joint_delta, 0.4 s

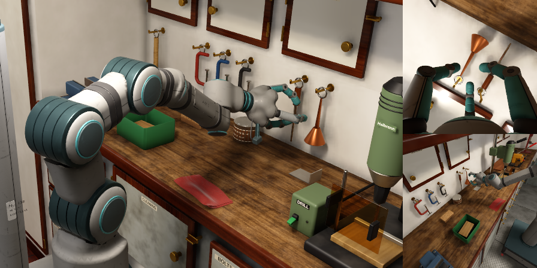R joints 72 -16 82 56 -109 33 34, 136 -770 181, -25 -92 -31, 97 -26 0, 51, tips 0 -36 179, 30 18 178, -31 18 179. Camera -757 428 758, 67 -62 -41, -66 -75 5

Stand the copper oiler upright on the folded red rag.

R525618445417506474477501t500500500i500500500m500500500
